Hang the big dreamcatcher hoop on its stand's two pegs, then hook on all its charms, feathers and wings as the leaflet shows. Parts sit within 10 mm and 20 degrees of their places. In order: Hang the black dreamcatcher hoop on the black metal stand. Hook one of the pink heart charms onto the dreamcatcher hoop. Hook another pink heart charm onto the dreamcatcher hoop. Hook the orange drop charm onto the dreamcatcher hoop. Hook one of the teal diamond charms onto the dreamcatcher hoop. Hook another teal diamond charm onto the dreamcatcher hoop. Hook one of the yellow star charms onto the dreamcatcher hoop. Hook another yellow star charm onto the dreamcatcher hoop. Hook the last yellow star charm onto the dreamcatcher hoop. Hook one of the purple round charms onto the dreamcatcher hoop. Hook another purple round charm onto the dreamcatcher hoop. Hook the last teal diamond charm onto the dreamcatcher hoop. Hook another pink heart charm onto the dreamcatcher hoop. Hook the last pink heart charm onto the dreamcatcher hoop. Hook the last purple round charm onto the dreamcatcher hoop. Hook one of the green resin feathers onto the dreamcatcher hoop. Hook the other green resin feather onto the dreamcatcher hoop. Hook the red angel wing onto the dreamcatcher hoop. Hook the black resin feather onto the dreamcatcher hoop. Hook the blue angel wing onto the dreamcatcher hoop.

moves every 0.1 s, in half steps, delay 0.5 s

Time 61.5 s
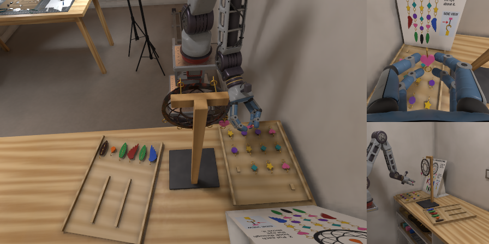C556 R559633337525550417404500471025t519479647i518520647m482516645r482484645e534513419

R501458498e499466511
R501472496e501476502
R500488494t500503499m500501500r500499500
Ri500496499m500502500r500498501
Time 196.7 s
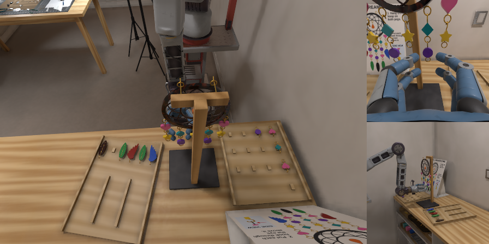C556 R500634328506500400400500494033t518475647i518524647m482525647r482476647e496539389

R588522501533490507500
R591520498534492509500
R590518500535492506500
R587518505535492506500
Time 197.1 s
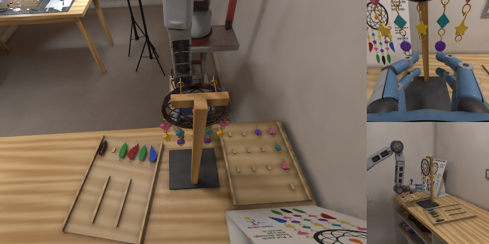C556 R511638332509516402400499490033t518475647i518524647m482525647r482476647e507532391

R583522513535494504500
R583524521535494504500
R579528527537492504500
R574530530537490506500
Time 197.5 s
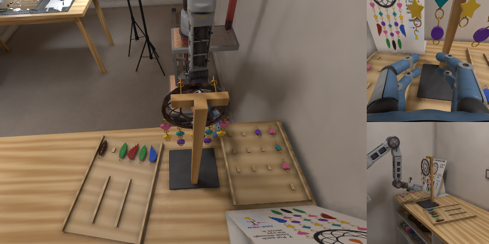C556 R530643332514539409401496483033t518475647i518524647m482525647r482476647e522523396

R565534535535490506500
R559538539535492504500
R558538533537494504500
R561536524537498504500
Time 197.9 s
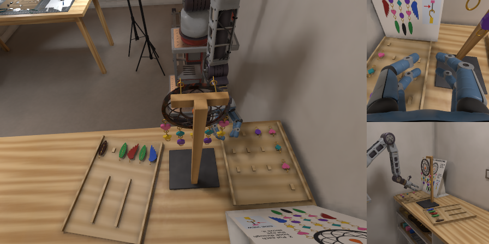C556 R547648336516560422402498478033t518475647i518524647m482525647r482476647e534517403

R561528515535500504500
R561524509535502504500
R560516505533506505500
R560512505533508505500
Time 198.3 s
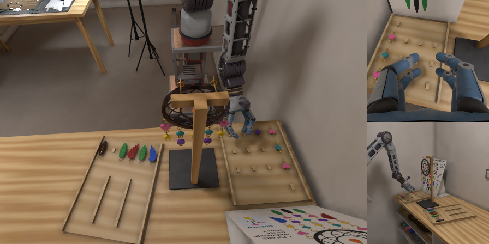C556 R561657344518578440404501472033t518475647i518524647m482525647r482476647e542516406

R562506505531508505500
R563502500529510508500
R565500500528512508500
R563498496526514509500
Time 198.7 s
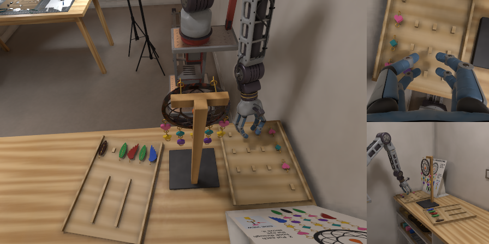C556 R573663347515591462404505473033t518475647i518524647m482525647r482476647e550519406

R568500490526514509500
R568504484524514510500
R558524472515510508500
R545542464507506504500
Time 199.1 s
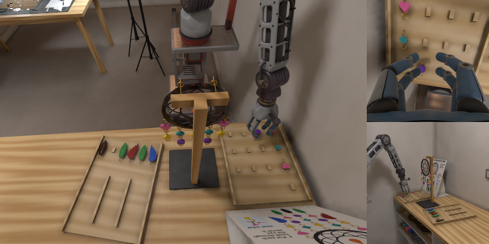C556 R586664348509598481402505481033t518475647i518524647m482525647r482476647e557524405

R524548470
R510538485
R501522496
hold
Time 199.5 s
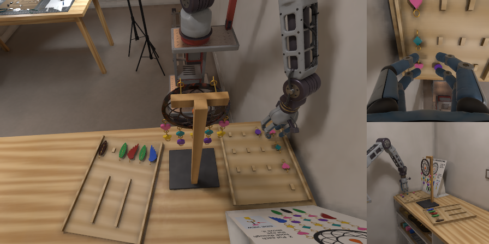C556 R599664346501600498400501492033t518475647i518524647m482525647r482476647e566535402

hold
hold
R500504500
R502508499
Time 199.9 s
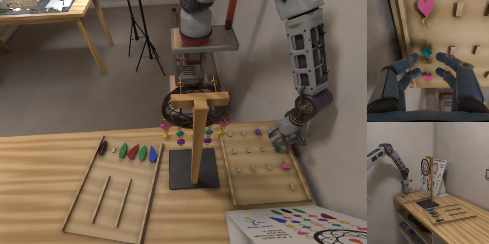C556 R604673341500600500400500493033t518475647i518524647m482525647r482476647e569544398

R502514499
R500518500
R500520500
R500518500
R500514500
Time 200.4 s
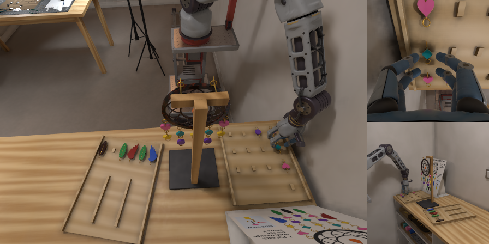C556 R604674341500600500400500493033t518475647i518524647m482525647r482476647e569544398

R500510500
R500506500
R500504500
hold
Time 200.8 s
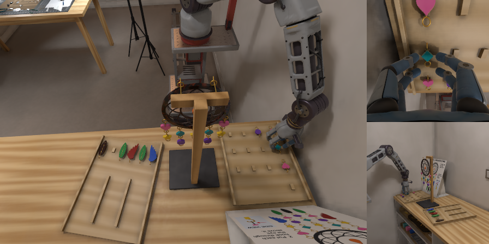C556 R604678341500600499400500493033t518475647i518524647m482525647r482476647e569547397

hold
hold
R501500502
R499500504
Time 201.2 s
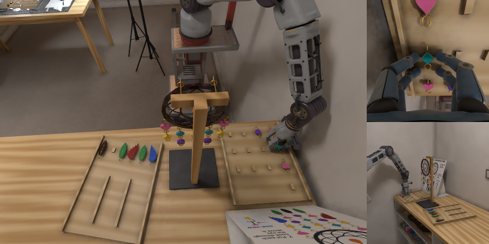C556 R604680341500600499400500493033t518475647i518524647m482525647r482476647e570548397

hold
hold
hold
Rt500504500i500495500m500497500r500503500
Rt500506500m500495500r500505500
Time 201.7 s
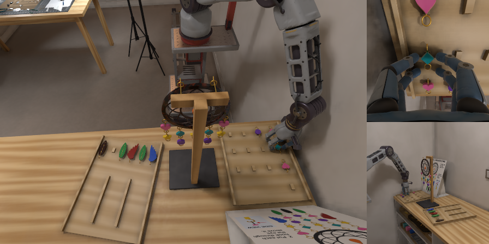C556 R604680341500600499400500493033t518475647i518524647m482525647r482476647e570548397

hold
Rt500502499i500497499m500498499r500502499
Rt500505498i500491497m500493498r500507498
Rt500504498i500492497m500495498r500505498
Rt500504499i500494498m500497499r500503499
Ri500496499
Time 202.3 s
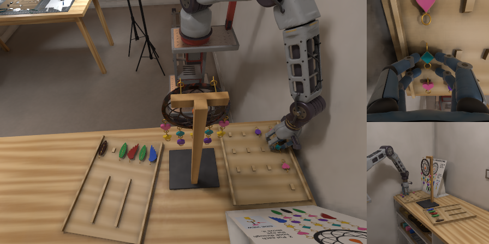C556 R604680342500600499400500493025t518479647i518520647m482522647r482479647e570548397

hold
hold
hold
hold
